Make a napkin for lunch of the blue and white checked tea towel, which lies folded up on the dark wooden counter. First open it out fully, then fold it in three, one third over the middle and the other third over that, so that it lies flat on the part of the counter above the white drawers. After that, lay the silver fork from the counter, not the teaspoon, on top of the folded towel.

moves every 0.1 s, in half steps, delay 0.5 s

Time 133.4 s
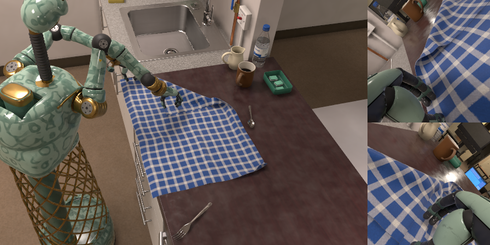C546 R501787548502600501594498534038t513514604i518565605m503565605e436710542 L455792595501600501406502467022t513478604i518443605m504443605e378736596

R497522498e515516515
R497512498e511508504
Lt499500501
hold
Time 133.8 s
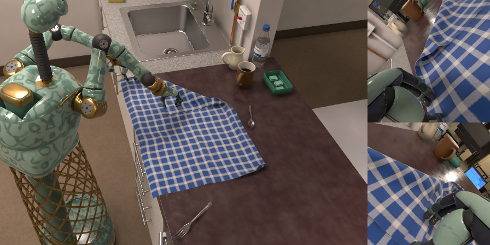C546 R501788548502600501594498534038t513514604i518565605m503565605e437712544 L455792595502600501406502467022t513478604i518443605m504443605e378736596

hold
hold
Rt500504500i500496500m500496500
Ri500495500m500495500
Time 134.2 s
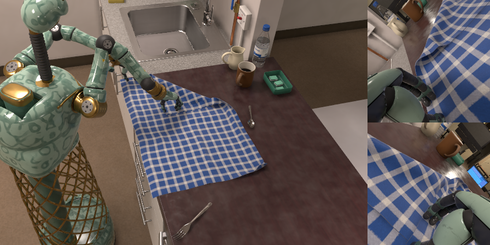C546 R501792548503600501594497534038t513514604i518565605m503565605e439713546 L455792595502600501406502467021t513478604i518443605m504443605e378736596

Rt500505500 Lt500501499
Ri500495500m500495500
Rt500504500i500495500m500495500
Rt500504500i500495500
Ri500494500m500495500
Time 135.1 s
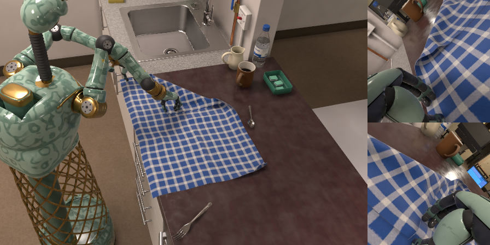C546 R501792548503600501594497534026t513519604i518559606m503558605e439713546 L455792595501600501406502467022t513478604i518443605m504443605e378736596

Rt500505500m500494500
Rt500501500i500494500m500499500
Ri500494500
Ri500493499
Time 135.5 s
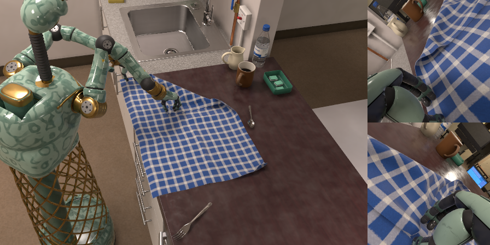C546 R501792548503600501594497534020t513522605i518554606m503554606e439713546 L455792595502600501406502467022t513478604i518443605m504443605e378736596

Ri500492498
Rt501517495i499489495m501494497
Rt503531488i498481490m501489495
Rt505540480i497475486m501486494
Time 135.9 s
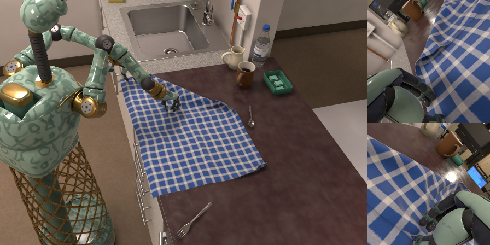C546 R501792548503600501594497534017t512521605i518549606m503553606e439713545 L455792595502600501406502467022t513478604i518443605m504443605e378736596

hold
Rt505531483i498478487m500493497 Lt500500501
Rt505532483i498477487m500493498
Rt505532482m500492497
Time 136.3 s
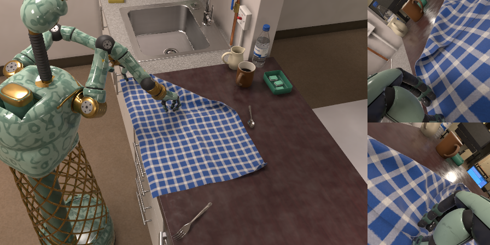C546 R501792548503600501594497534009t512525604i518545605m504550604e439713545 L455792595502600501406502467022t513478604i518443605m504443605e378736596

Rt505533482i498476487
Rm500491496
Ri498476486
Rt506534481i498476486m500490497
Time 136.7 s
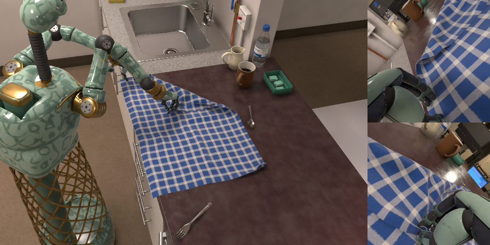C546 R501792548503600501594497534001t512530603i518543605m504545602e439713545 L455792595502600501406502467022t513478605i518443605m504443605e378736596

hold
Rm500490496
R503494502501498498500t506536480i497476485e505492491
R509474512502496497500
R513454521502494497500 Lt500500499
R513442526503492495500e501466445
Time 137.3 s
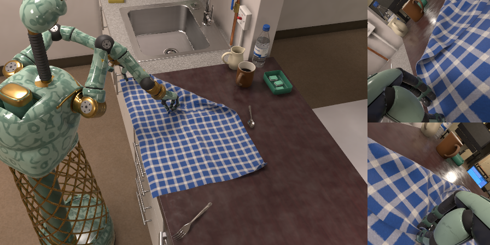C546 R501792548503600501594497534000t512530603i517541605m505544603e439713545 L455792595502600501406502467022t513478605i518443605m504443605e378736596

R510450519503494495500e497482469
R502474508500498496500e499494493 Lt500499500
Re503500502
hold
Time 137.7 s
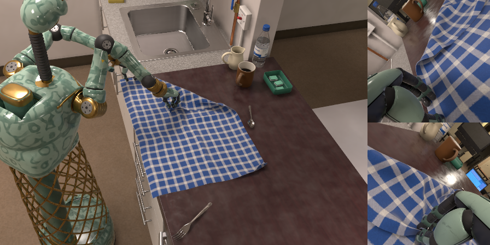C546 R503787551504600501593496536000t512530604i518541605m507544604e439708539 L455792595501600501406501467023t512479605i518443605m504443605e378736596

hold
hold
hold
R505482516503496495500
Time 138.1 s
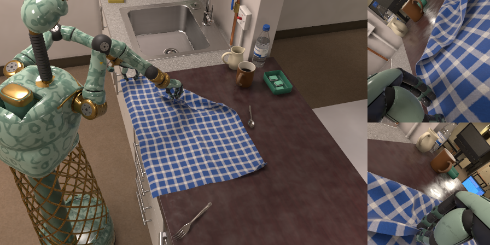C546 R505780554507600502592493539000t512530604i518541605m507544604e438705534 L455792595501600501406502467022t513478604i518443605m504443605e378736596

R514462536507490488500 Lt500500501
R522446551510486483500
R529436560511484481500i496475485
R531432563512484479500 Lt501501500
R533432564513482477500
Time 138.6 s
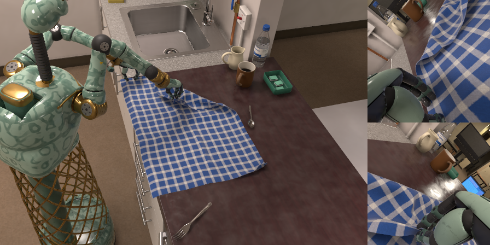C546 R506778556508600503591491540000t512530604i518541605m507544604e437705534 L455792595501600501406502467022t512478604i518443605m504443605e378736596

R534436567514482478500m497490495
R535444568516482479500 Lt500501500
R538470572517480478500t506536479m499489494
R540498575520480477500t506537479i496475484
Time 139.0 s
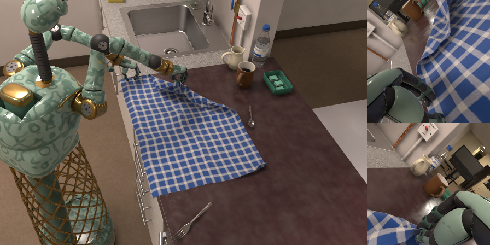C546 R513765569521597512584476549000t512530604i518541605m507544604e437706536 L455792595501600501406502467021t513477605i518443605m504443605e378736596

R543520575521480479500 Lt500501500
R541538574519480478500
R538552572518480480500
R535562568518482485500
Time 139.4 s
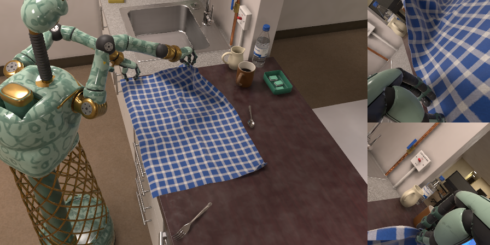C546 R522754585533591526571458557000t512529604i518540605m501543604e444708536 L455792595502600501406502467022t513478605i518443605m504443605e378736596

R535570561513488489500
R530576553507494492500
R518578542504498497500
R510576531
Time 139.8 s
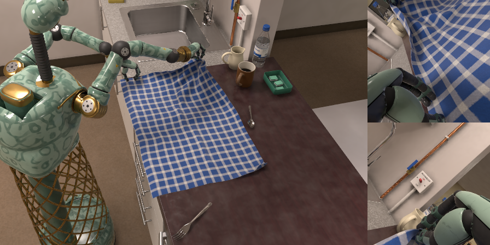C546 R532761602540581544554441559000t512529604i518540605m501543604e456722547 L455792595501600501406502467022t513478605i518443605m504443605e378736596

R499566513 Lt499502500
R489552499
R485532494
hold
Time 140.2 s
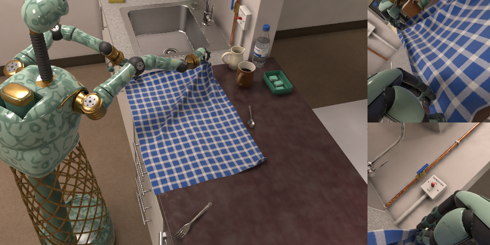C546 R539778616541576551548435559000t512529604i518540605m501543604e467744550 L455792595502600501406502467021t513477604i518443605m504443605e378735596

hold
Rm503489495
Lt500499500
hold
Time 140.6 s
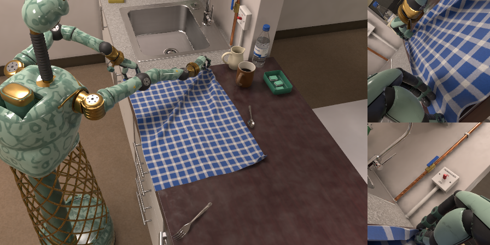C546 R540789619541575551548434559000t512530604i518540605m501544604e470758548 L455792595502600501406502467022t513478604i518443605m504443605e378735596

Rm501488494
hold
R492500493
R492494493t506537480
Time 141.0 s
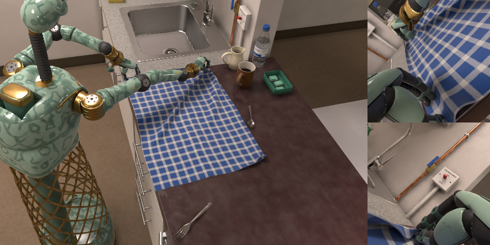C546 R540789618541575551547434558000t512530604i518540605m503544604e470758548 L455792595501600501406502467023t512479604i518443605m504443605e378736596

Rt505530485i497482489m499492495
Rt502513495i499498497m499502499
Rt501496500i500513501m499511501
Rt501491500i500517501m501512501
Rt501489501i500515500m501511501
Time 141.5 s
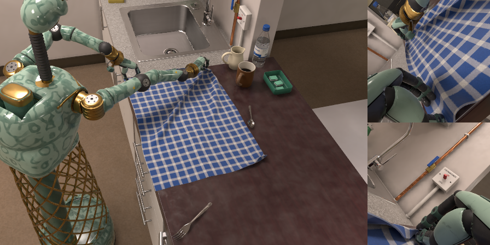C546 R540789618541575551548434558000t512530604i518540605m505544604e470757548 L455792595501600501406502467022t513478604i518443605m504443605e378736596

Ri500508499m500505500 Lt501499501
Rt500497500i500501499m500501500
R490496494
R491482495t500501500m500499500
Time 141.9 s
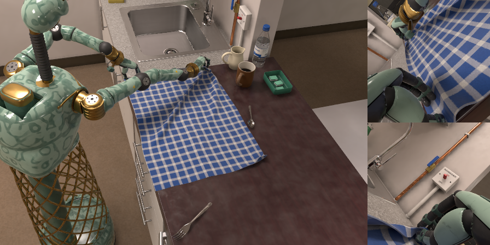C546 R540789618541576551548435559006t512530604i518548605m503551605e470757548 L455792595501600501406502467022t513478604i518443605m504443605e378736596

R491466495m500499500
R489458496
R489456496 Lt500500499
R483458486497500501500
